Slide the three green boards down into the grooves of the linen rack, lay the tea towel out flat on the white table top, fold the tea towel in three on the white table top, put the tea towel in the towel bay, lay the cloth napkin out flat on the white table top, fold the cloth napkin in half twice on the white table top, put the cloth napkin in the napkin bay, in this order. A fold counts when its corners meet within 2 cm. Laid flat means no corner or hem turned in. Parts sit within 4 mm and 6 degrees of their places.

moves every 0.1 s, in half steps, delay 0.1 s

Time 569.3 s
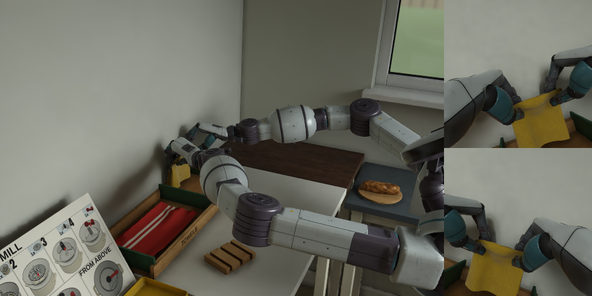C524 R469699703430571490431436532000t521543654i530563655m506564656e638662698 L458700680463570561569564467000t521458654i530439655m505438655e524670527

hold
hold
hold
hold
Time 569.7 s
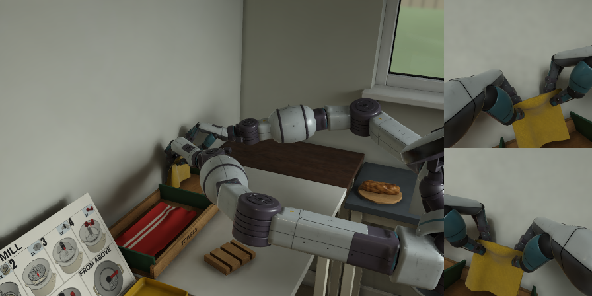C524 R469699703430571490431436532000t521543654i530563655m506564656e638662698 L458700680463570561569564467000t521458654i530439655m505438655e524670527

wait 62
R506508498 L506506496
R512516495498500498500 L512514495498500498500
R521526491498500496500 L519524491498500496500
R525528488496500494500 L525530488498500494500
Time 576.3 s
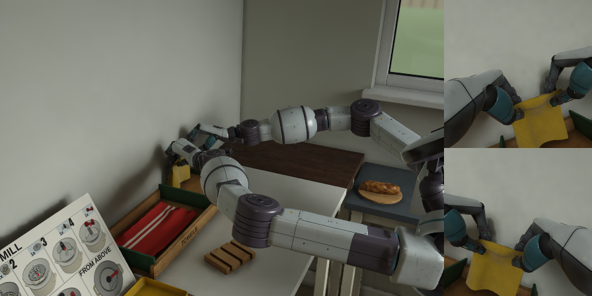C524 R470701703430571490430436533000t521543654i530563655m506564656e639662699 L459701679463571560570564467000t521458654i530439655m505438655e523670526

R529532486496500494500 L529534484496500494500e495502484
R529532486497500492500 L531534486496500494500
R529534486497500492500 L531532486495500492500
R527530488497500492500 L529532486495500490500
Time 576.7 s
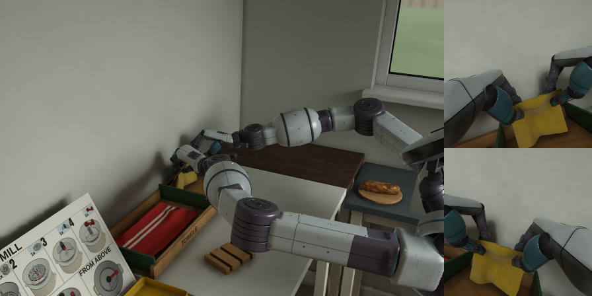C524 R476707700433574488428440534000t521543654i530563655m506564656e642661700 L464707677466573559572561466000t521458654i530439655m505438655e523672523

R529532488495500490500 L527530486495500490500
R529532486495500490500 L527534488495500492500e499498490
R529534486495500490500 L529534488495500492500
R527534486497500490500 L529532488495500492500
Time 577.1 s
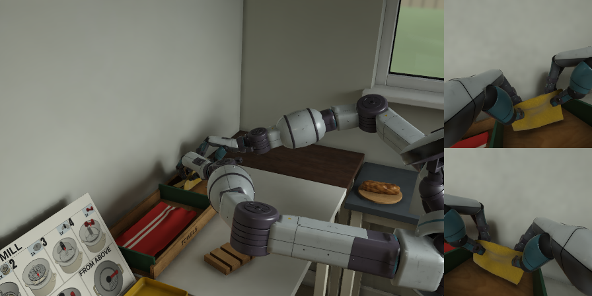C524 R482714697438577486424445536000t521543654i530563655m506564656e645658701 L470714674471577557576555465000t521458654i530439655m505438655e522672520

R527534486497500490500 L529532486497500490500
R527532486497500490500e506478496 L527532484497500490500e499498488
R527530486497500492500 L527532484495502492500
R527528488497500492500 L525528488495502492500
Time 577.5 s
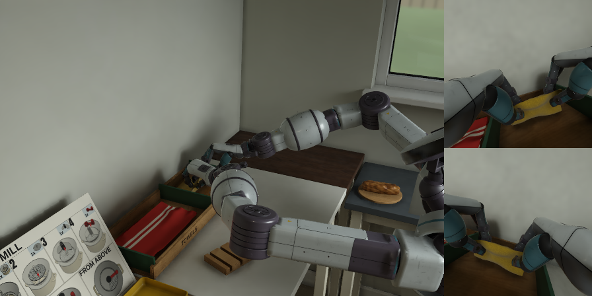C524 R488721694443581484421452538000t521543654i530563655m506564656e648655701 L477722671476580555579548463000t521458654i530439655m505438655e522672517

R525528490495500492500 L523528490497500492500
R519520491496498494500e502478494 L519520491496500494500
R515514493498498496500 L515514493496500496500
R510510495498500496500 L510508495
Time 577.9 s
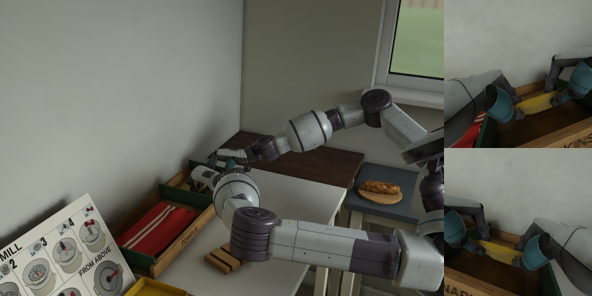C524 R492726692447583482419456539000t521543654i530563655m506564656e649653701 L481726669480583553581544462000t521458654i530439655m505438655e521674516

hold
L502502498500500498500
R500502500
hold
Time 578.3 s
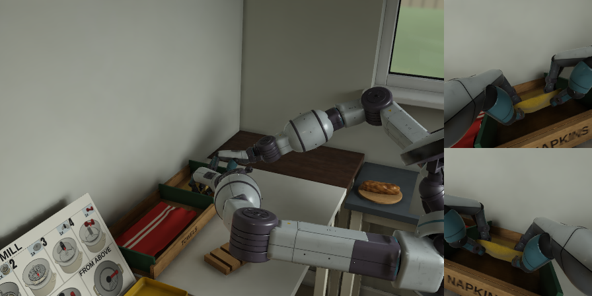C524 R494727692448583481418458539000t521543654i530563655m506564656e649651700 L483727668481583552582543461000t521458654i530439655m505438655e521674515

hold
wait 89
R500500500t501518495i500490496m500494497 Lt502483495i500508497m501505497
R500498500t501507497i500503500m500504498 L500498500t501493497i500496500m501494499
Rt500493499i500516500m500516500 Lt500506499i500483501m500480502
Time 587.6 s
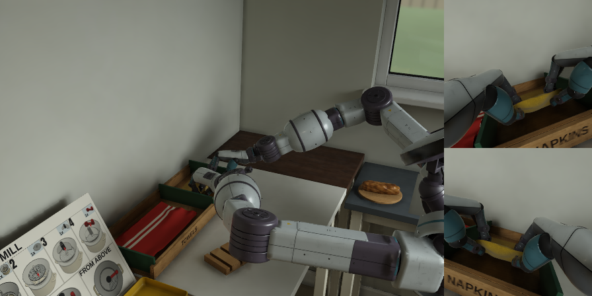C524 R494727692448583481418458539001t521544654i530565655m506566655e649651700 L483727668482583552582542461000t521457654i530437655m505436655e521674515

R500498500t500487499i499520500m500519499 Lt500512499i500479500m500477501
R502496500t500485500 L500496500t500514501i500482500m500485500e502490502
R502492500t500492500i500509499m500508499 L502492500t500508500m501494498
R504490498m500503500 L504488498
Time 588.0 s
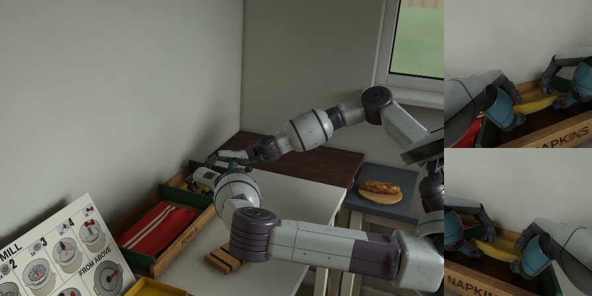C524 R494726692448583481418458539033t521531653i530584655m506584654e649650700 L483726668481583552582543461033t521469653i530416655m506415655e521672516

R508492497500500498500 L508494497498500498500
R510488495 L508490495
R511484493498500498500 L512484495498500498500
R515482491498500496500 L515480491
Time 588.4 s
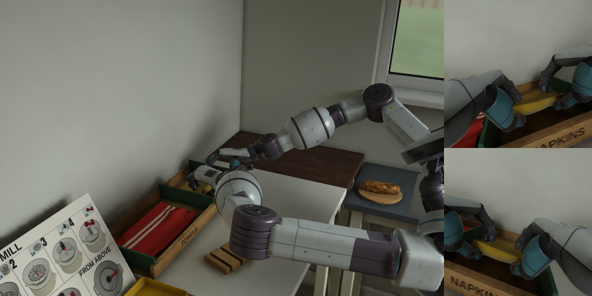C524 R496724691449584481418458539035t521530653i530586654m506586654e650648700 L484725667482584552582541461035t521470653i530415655m506414654e521671515

R517478491 L517476491498500498500
R519470489 L519472491e501476490
R519466491498500498500 L521464491498500498500
R521456491 L523456491e503468488
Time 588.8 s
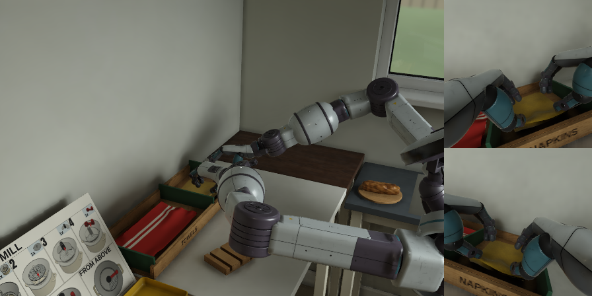C524 R500719689450584480417460540035t521530653i530586654m506586654e653640698 L489719665483585551583540461035t521470653i530415655m506414654e521667513

R519442487 L521444489500500498500e505460486
R523440486 L523440488
R521438487 L523440488
R519446491 L519446491e507464488
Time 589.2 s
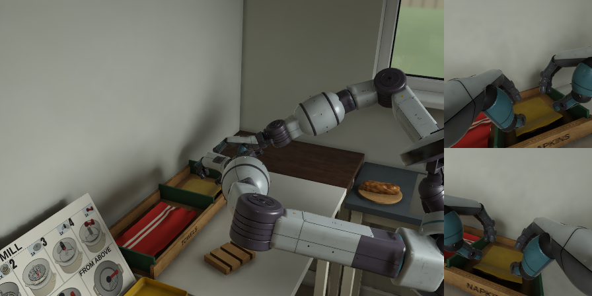C524 R503708687450584480417460540035t521530653i530586654m506586654e657631695 L493709663484584551583540461035t521470653i530415655m506414654e522661510

R514456495 L515456493
R512468497 L510466497
R510484497 L508482497
R502488498
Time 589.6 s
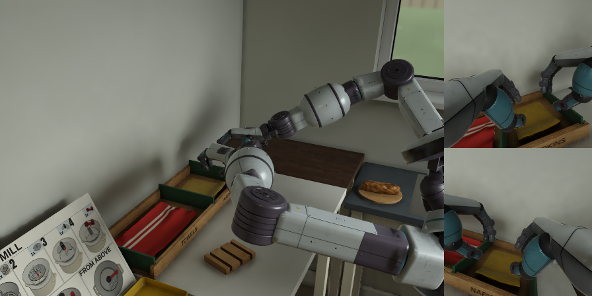C524 R507700686450584480417461540035t521530653i530586654m506586654e660622692 L496700662484585551583539461035t521470653i530415655m506414654e523655508

hold
hold
L500500500
hold
R504498498t500496500i500504500m500504500 L501498492498500500500t500503500i500496499m500497500
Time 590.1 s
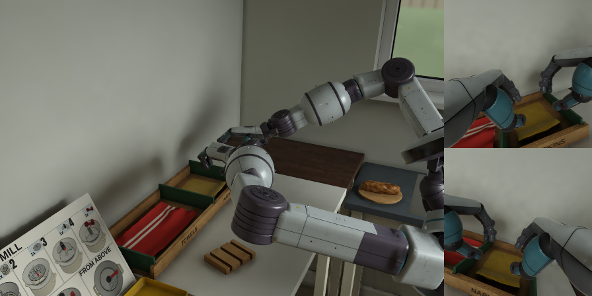C524 R507699685451585480417461540035t521530653i530586654m506586654e661621691 L496699662484585551583539461035t521470653i530415655m506414654e523655508

R510496499502498498500t500493500i500507500m500507500 L502498476496502500500t500504500i500495499m500496500
R520490497t500490500i500510500m500510500 L501496452494502498500i500496500e503480458
R530486496504498498500t500489500i500511500m500511500 L503496426490502495500
R540484497504498496500t500489500i500511500m500511500 L502494410486502493500
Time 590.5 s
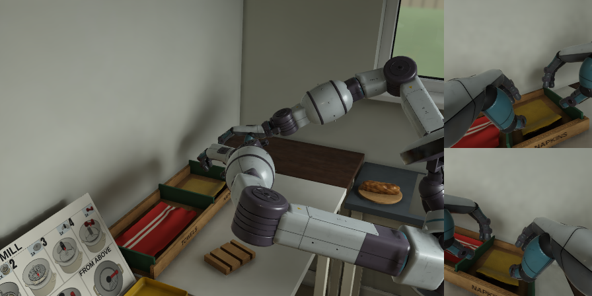C524 R510698685452585481416461538056t521520653i530596654m506596655e664618689 L496700653486587547583536458043t521473653i530410655m506410654e524652501

R542478497504496496500t500489500i500511500m500511500 L500490404486504493500e508474414
R542484497504496496500t500489500i500510500m500510500 L501494400484504493500
R542488499504498496500t500489500i500510500m500510500 L499496398484504493500e516476413
R542490501504498496500t500489500i500510500m500511500 L499504400482504493500
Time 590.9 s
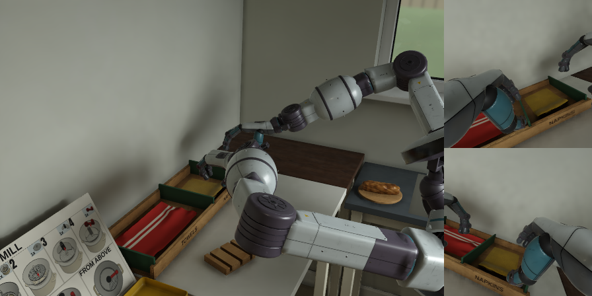C524 R518694685453586482415461535080t521508653i530609654m506609655e669613688 L497698635490591540584530454043t521473653i530410655m506410654e525648488

R542488501504496496500t500489500i500511500m500511500 L493500399484504493500
R542486503504496496500t500489500i500507501m500511500 L491496401484504493500e512516417
R546490503504498496500t500490500i500509500m500510500 L491498401484504493500
R544490503504498496500t500491499m500509500 L489502401484504493500
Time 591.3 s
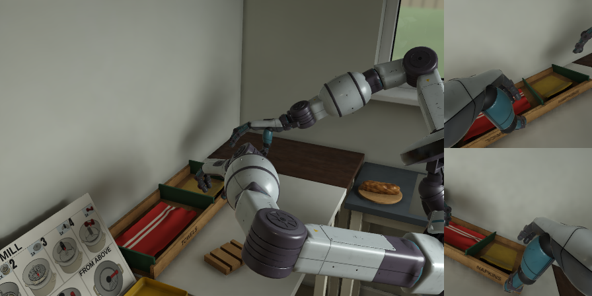C524 R527692685455588484414462533108t521493653i530622655m505623655e677609685 L496698615495595531584521449043t521473653i530410655m506410654e528648470

R546492507i500506499 L487504401486504493500
R544492507504498498500i500504499 L485508401488502495500e519534423
R543492509504498498500 L483510399488502495500
R543494509502498496500 L483516399486502495500
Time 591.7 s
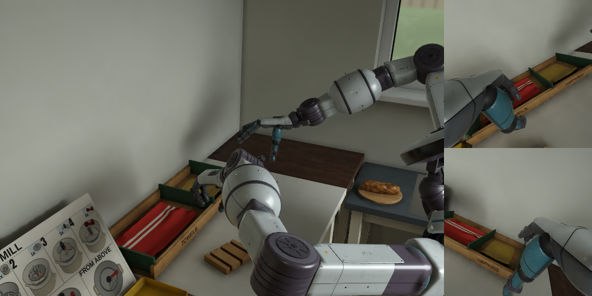C524 R537691687456589486413461530119t521486652i530630654m505630655e687606683 L494700592499597522583513446043t521473653i530410655m506410654e533656450

R542492509502498496500 L481514400488504495500
R538496509502498496500 L484522403486504493500
R532498508502498498500 L486528405486504493500e530520438
R524500508502498498500 L490542413486502493500
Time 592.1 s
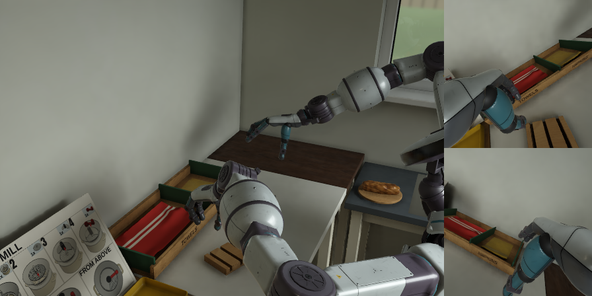C524 R545689689457590487412462529119t521486652i530630653m505630655e694603681 L491704571503599514582505443043t521473653i530410655m506410654e540661437

R518500505 L493556425488502495500
R512502505 L496574442
L497586460e516530469
L501586478
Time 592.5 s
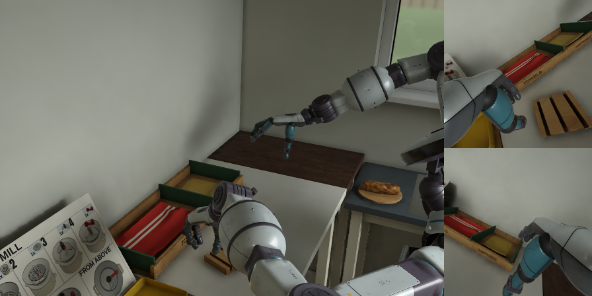C524 R548689690458590487412462528119t521486652i530630653m505630655e696603681 L490716559506599509582501442043t521473653i530410655m506410654e543665430

L505574492
R500500500 L508558501
L508540507
L506524506
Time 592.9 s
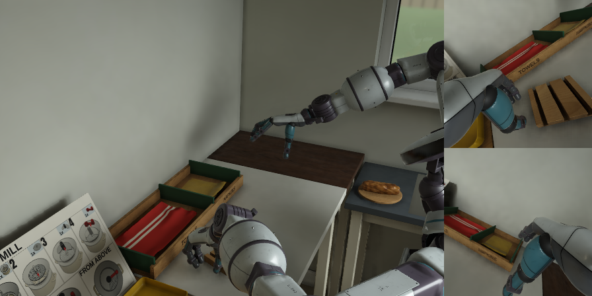C524 R547689690458590487412462528119t521486652i530630653m505630655e696602681 L491730558506599509582501442043t521473653i530410655m506410654e544670427

hold
hold
hold
L504500504
L509500509
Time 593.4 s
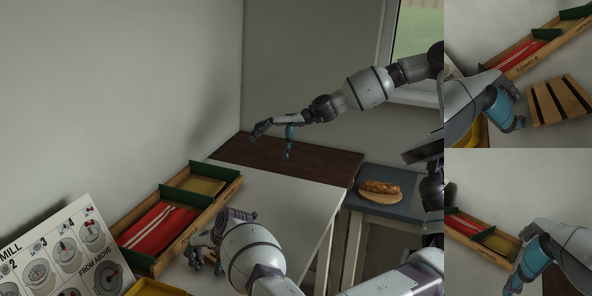C524 R548689690458590487412462528119t521486652i530630653m505630655e696602681 L492732558506599509582501442043t521473653i530410655m506410654e544671427

L517500517
L520500523e491488517
L526500530
L528500534
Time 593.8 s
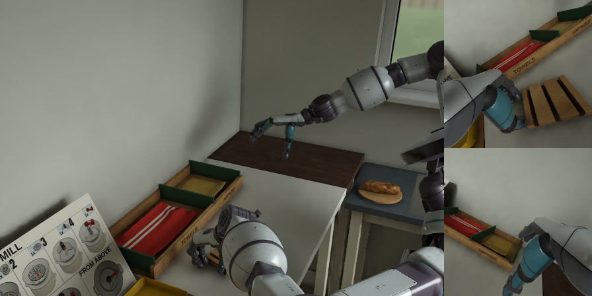C524 R548689690458590487412463528119t521486652i530630653m505630655e696602681 L495732561506599509582501442043t521474653i530410655m506410654e543670429

L532502536t500501500
L532500536
L532500536
Re500500498 L534500536e484488531
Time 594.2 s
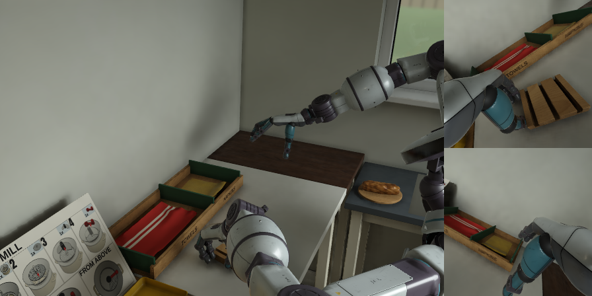C524 R547689690458590487412463528119t521486652i530630653m505630655e696602681 L501732569506599509582501442044t521474653i530410655m506410654e539669436

L532500536
L532498538
L532500536
L532500536
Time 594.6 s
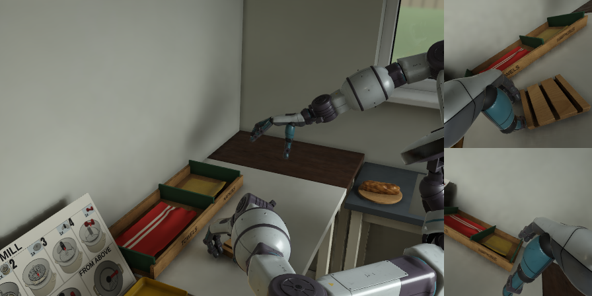C524 R548689690458590487412463528119t521486652i530630653m505630655e696602681 L507732576506599509582501442044t521474653i530410655m506410654e536667440

L532500534e486488535
L532500536
L530500536
L528498534
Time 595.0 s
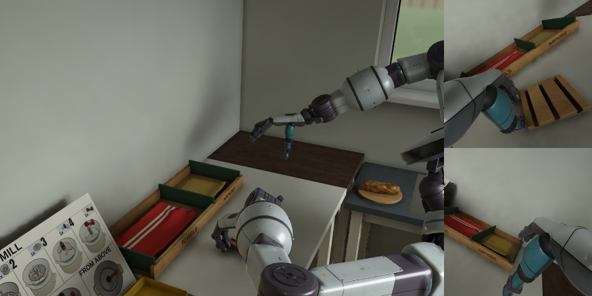C524 R548689690458590487412463528119t521486652i530630653m505630655e696602681 L514732584506599509582501442044t521474653i530410655m506410654e532665449

L524498528
L522500524
L517500517
L511500513e495492516
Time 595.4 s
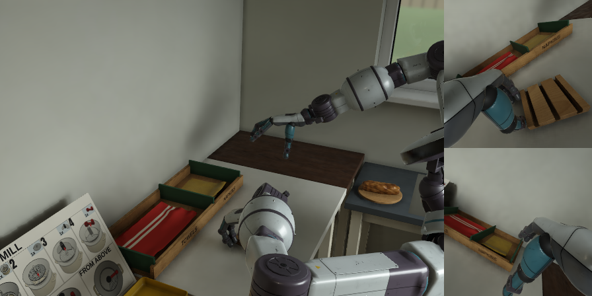C524 R547689690458590487412463528119t521486652i530630653m505630655e696602681 L518732589506599509582501442044t521474653i530410655m506410654e530665453

hold
hold
hold
L500500500
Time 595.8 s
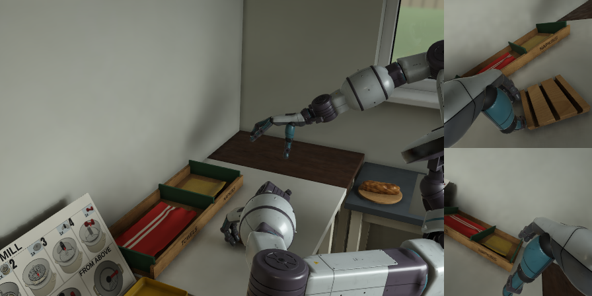C524 R548689690458590487412463528119t521486652i530630653m505630655e696602681 L520732591506599509582501442044t521474653i530410655m506410654e529664455

hold
R500500500 L498498498t500504500i500496500m500496500
L492496493t500507500i500493500m500492500
L487486487t500510500i500490500m500490500
L485474483t500511500i500490500m500489500
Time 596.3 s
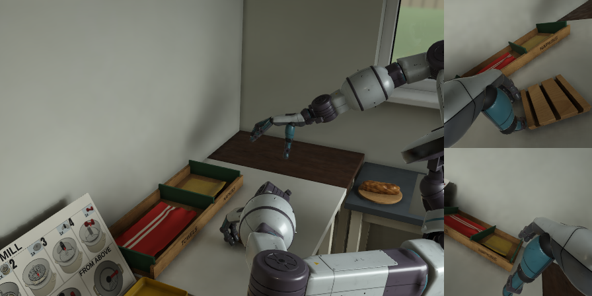C524 R548689690458590487412463528119t521486652i530630653m505630655e696602681 L519731590506599509582501442051t521478653i530406655m506406654e530664455

L485460483t500511500i500489500m500489500
L489450485t500511500i500489500m500489500
L489442489t501511500i500489500m500490500e511474487
L489440489t501511500i500490500m500490500
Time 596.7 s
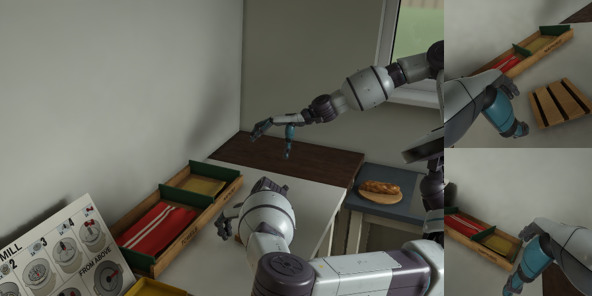C524 R547689690458590487412462528119t521486652i530630653m505630655e696602681 L516724587506599509582501442079t521491653i530392655m506392654e532662451

L489442489502498504500t500511500i500490500m500489500
L489442487507494511500t500510500m500489500
L489444487511492515500t500510499i500490499m500489500e514488473
L489444485513492517500t500508499i500491499m500492500
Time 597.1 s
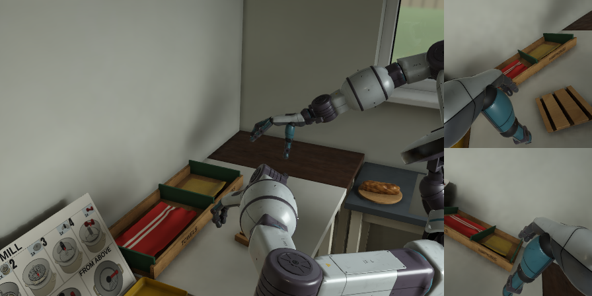C524 R547689690458590487412462528119t521486652i530630653m505630655e696602681 L514712585502599511582505444107t521506653i530379655m506378655e534658447

L489446487513494517500i500495499
L489452489511494515500i500499500
L487452491511492515500
L487454491511492515500e511494483
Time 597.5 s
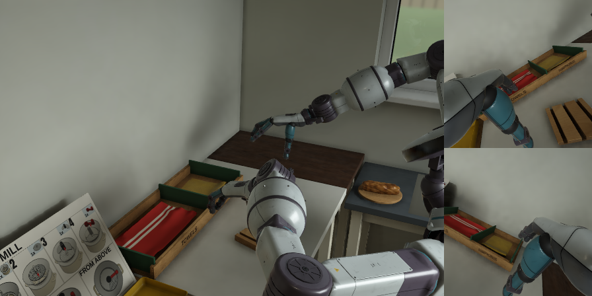C524 R548689690458590487412462528119t521486652i530630653m505630655e696602682 L511700582489597521584520450119t521514652i530372654m506370655e537657441

L487458491511494515500
L489464491509494513500
L492474495507496509500
L494482498506496506500
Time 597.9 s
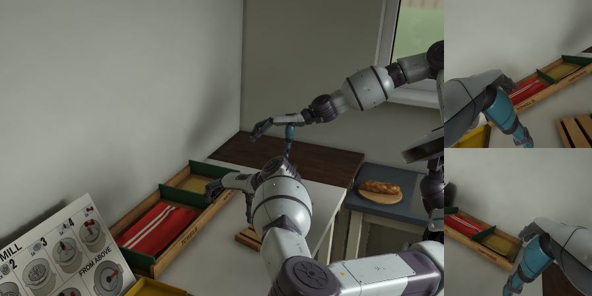C524 R548689690458590487412462528119t521486652i530630653m505630655e696602681 L508692581480594526584531455119t521514652i530371654m506370655e539657439

L496490500
L498494500
hold
hold
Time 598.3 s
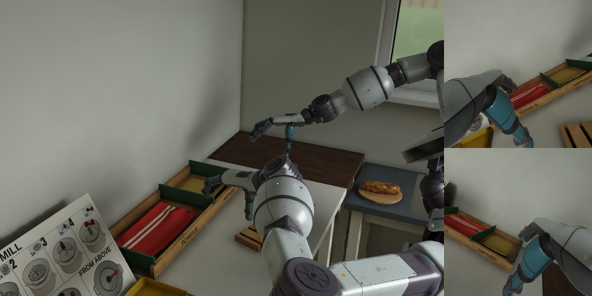C524 R547689690458590487412463528119t521486652i530630653m505630655e696602681 L507690581477593528584534457119t521514652i530371654m506370655e539657438

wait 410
L494500504498506502500
L487500509496510504500
L477502518494518506500e498496504
L470504524491524507500
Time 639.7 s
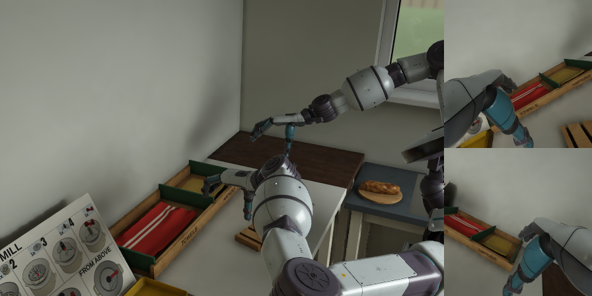C524 R548689690458590487412462528119t521486652i530630653m505630655e696602681 L506689581476593527582534454119t521514652i530371654m506370655e539657438

L466504528491528509500
L466506530489530507500
L464506532489532507500
L464508532491532509500e491496519
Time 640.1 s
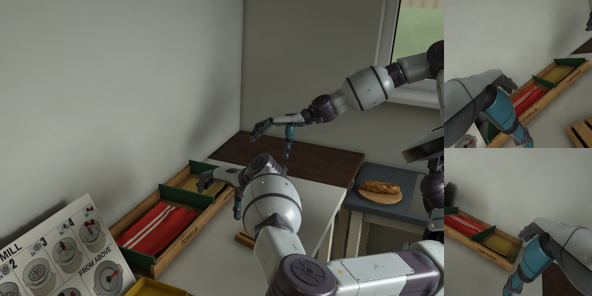C524 R547689690458590487412463528119t521486652i530630653m505630655e696602682 L499690588476594524568534435119t521514652i530371654m506370655e537656442

L464510532491532509500
L462510532489530509500
L462512532489530507500
L464512532489530507500
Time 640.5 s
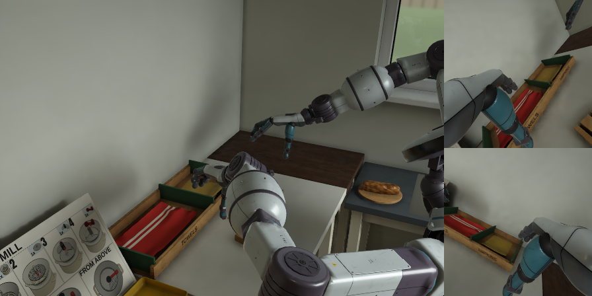C524 R548689690458590488412463528119t521486652i530630653m505630655e696602682 L491692594476594522550532419119t521514652i530371654m506370655e534655448

L462514532491530509500e488492535
L464514532491532509500
L464514532489532509500
L464512534489530509500
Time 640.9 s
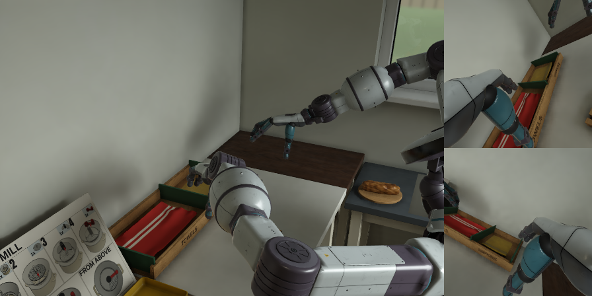C524 R548690690458590487412463528119t521486652i530630653m505630655e696602681 L484695599475595521531528409119t521514652i530371654m506370655e532655453

L462518536489530509500
L460520535489530509500
L459522539489530509500e478518563
L459526541489530509500
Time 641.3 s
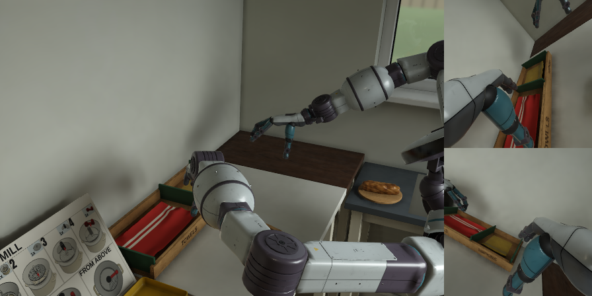C524 R548689690458590488412462528119t521486652i530630653m505630655e696602681 L477698606474595519509522403119t521514652i530371654m506370655e528658464

L459530543487530509500
L459532543489530509500
L461536539489530509500e483528575
L464540536489530509500
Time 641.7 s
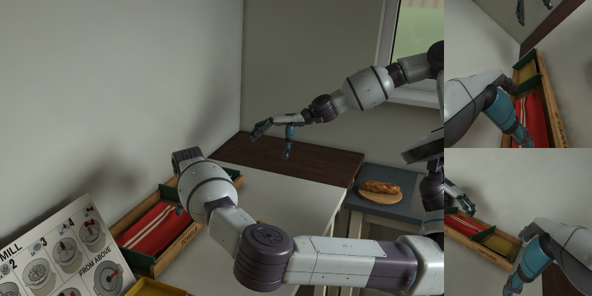C524 R548689690458590488412463528119t521486652i530630653m505630655e696602681 L468704615472594517487514402119t521514652i530371654m506370655e523663478

L468544530489530509500
L472552526489528509500
L477560518492520505500e495528550
L481566513
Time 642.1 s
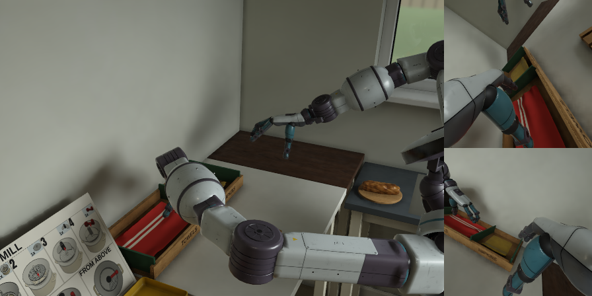C524 R547689690458590488412463528119t521486652i530630653m505630655e696602681 L461714622470594516464504407119t521514652i530371654m506370655e520671494

L488558505498502502500
L494546502
L498530500
L500526500e500508498
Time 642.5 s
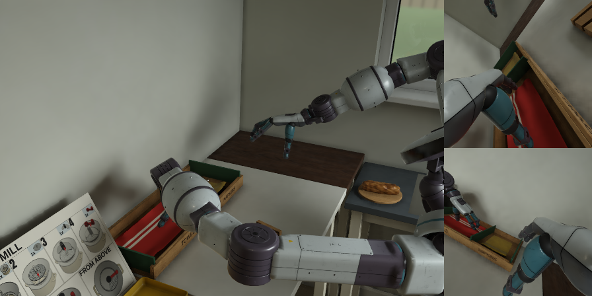C524 R547689690458590487412463528119t521486652i530630653m505630655e696602681 L458725623470594515462503408119t521514652i530371654m506370655e520676496

L500520500
L500518500
L500516500
L500516500
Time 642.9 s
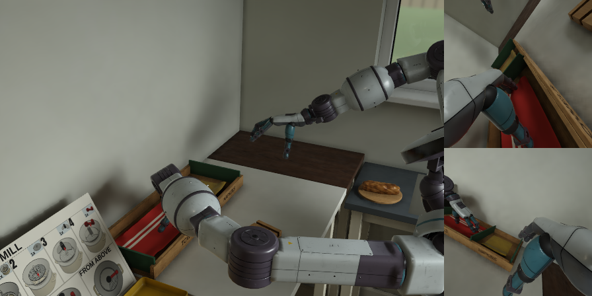C524 R548689690458590487412462528119t521486652i530630653m505630655e696602681 L458729623469594515462503408119t521514652i530371654m506370655e520677496

L502514500
L502510500
L500508500
hold
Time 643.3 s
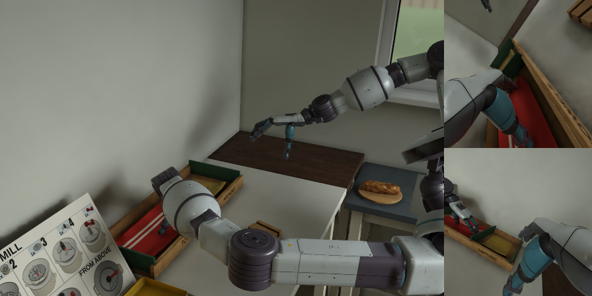C524 R548689690458590487412462528119t521486652i530630653m505630655e696602681 L459731623469594516462503408119t520514652i529370653m506370655e520678496

Lt502500500i501500500
hold
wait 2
Lt503499501i502500500
hold
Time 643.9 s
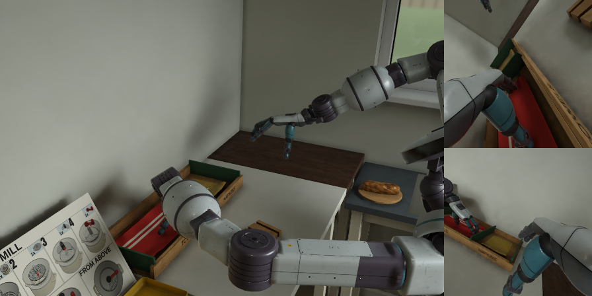C524 R548689690458590487412462528119t521486652i530630653m505630655e696602681 L459731623469594516462503408119t521514652i529370653m506370655e520678496

hold
L502508498
L506508496i501501500
L510508495
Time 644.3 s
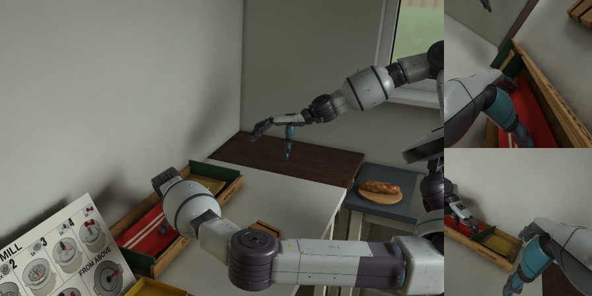C524 R548689690458590487412462528119t521486652i530630653m505630655e696602681 L459731623469594516462503408119t521514652i530369653m506370655e520678496

L515506493
L517506493
L515506493t503499501i501503501e501494484
L513506493i501505502
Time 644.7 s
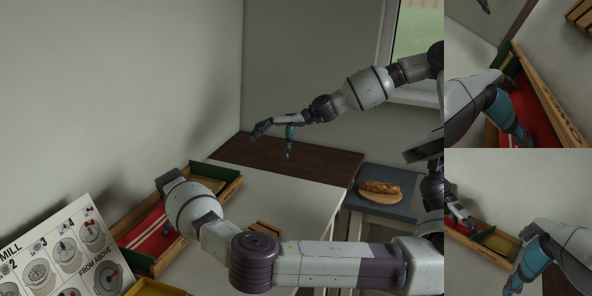C524 R548689690458590487412462528119t521486652i530630653m505630655e696602681 L462731622469594516462503408119t521514652i530370653m506370655e520678493

L511506493i501507502
Lt503499501i501508502
Li501508502
Lt503500500i501507502
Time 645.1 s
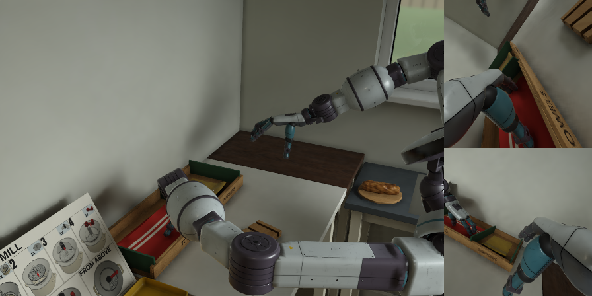C524 R548689690458590487412462528119t521486652i530630653m505630655e696602681 L463731621469594516462503408119t522514652i530375654m506370655e520677491

Li501508502
Li501508502
Lt501499501i501508502
hold
Li501507502
